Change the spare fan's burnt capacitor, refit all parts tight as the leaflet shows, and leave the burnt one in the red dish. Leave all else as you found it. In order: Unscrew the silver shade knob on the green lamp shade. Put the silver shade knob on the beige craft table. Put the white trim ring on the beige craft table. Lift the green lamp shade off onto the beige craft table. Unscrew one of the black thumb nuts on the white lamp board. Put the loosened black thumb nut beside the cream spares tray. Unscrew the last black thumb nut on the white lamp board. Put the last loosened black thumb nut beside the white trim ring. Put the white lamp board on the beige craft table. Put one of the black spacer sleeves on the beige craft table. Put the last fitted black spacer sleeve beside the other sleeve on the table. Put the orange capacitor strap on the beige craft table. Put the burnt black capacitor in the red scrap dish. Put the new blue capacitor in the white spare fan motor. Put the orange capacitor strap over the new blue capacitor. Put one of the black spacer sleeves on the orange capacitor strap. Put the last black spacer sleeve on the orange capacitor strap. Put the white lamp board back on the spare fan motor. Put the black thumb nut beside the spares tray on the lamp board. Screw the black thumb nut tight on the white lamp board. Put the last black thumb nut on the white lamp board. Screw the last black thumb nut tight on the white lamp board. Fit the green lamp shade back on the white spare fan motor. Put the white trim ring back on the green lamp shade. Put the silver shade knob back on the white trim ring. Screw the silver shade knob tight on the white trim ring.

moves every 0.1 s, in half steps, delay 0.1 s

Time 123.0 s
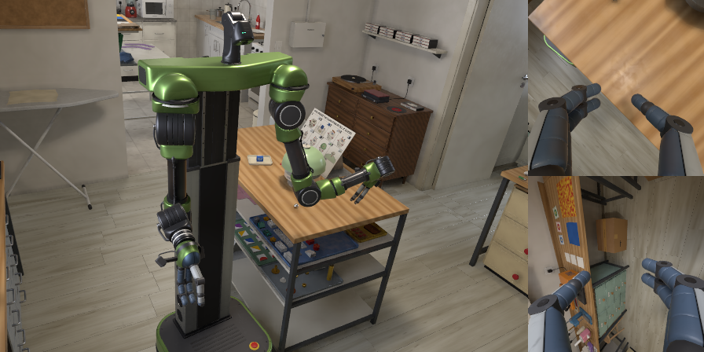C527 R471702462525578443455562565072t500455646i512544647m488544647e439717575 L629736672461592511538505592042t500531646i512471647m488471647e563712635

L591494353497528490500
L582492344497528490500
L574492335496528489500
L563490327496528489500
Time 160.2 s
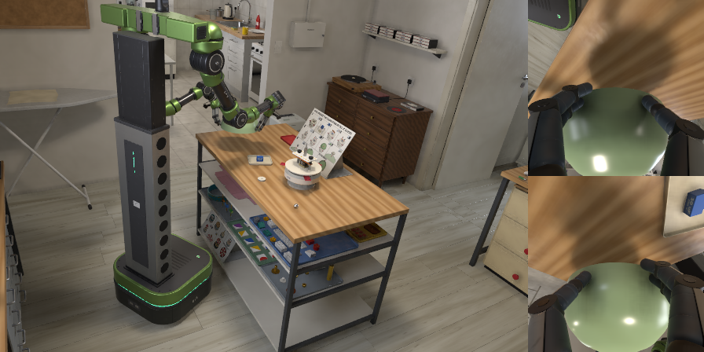C527 R511732857457590503492499400075t500456645i512542647m488554646e477687772 L454733870540590485534501594075t500546645i512459647m488447646e363701805

R481626504i500499500 L509620495t500495500
R482616501t500503500m500487501 L509608495m500511501
R482594501 L510586494i500501500
R484568500 L511562496
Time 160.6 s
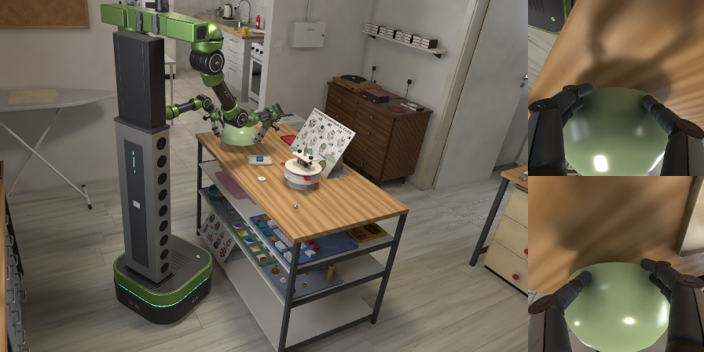C527 R511751857457590503492499400074t500456645i512542647m488555646e478686773 L454752870540590485533501594075t500546645i512460647m488447646e362701803

R484546500 L511540496
R484532500t500502500 L511526496
R484522500 L511514496
R485516502m500487501 L511508496
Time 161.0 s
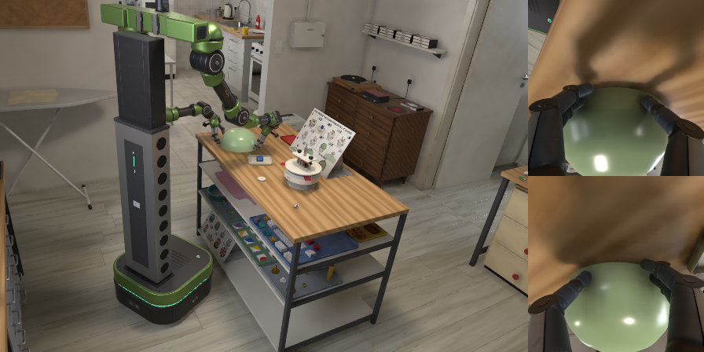C527 R511760857457590503492500400074t500457645i512541647m488555646e479685775 L454761870540590485533501594075t500546645i512460647m488447646e362701803

Rt500501501 L511506496
R487510501i500501500m500488501 L508506498
R493506500 L502502499t500497501
R501504497t500502500m500488501 L494500501
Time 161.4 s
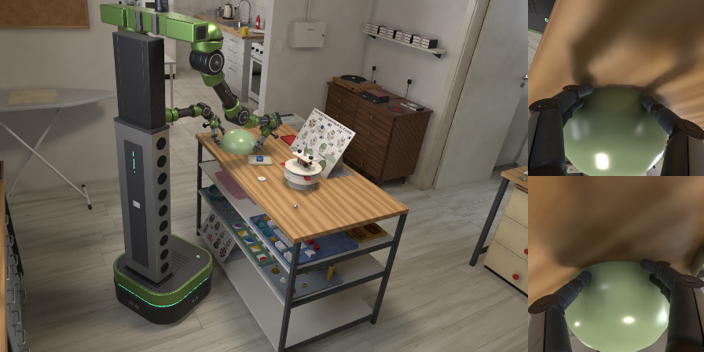C527 R511761857457590504492500400074t500457645i512541647m488555646e480684775 L454762870541590486533499594075t500545645i512460647m488447646e362701803

R511502496t500504500i500498500m500486501 L485500502m500511500
R520496495t500506499i500497500m500485500 L473486509t500494500
R523484496t500504500m500490500 L459460517499500503500m500506500
R525470495t500496500i500503500m500501500 L445432536501500506500t500502500i500495500m500501500
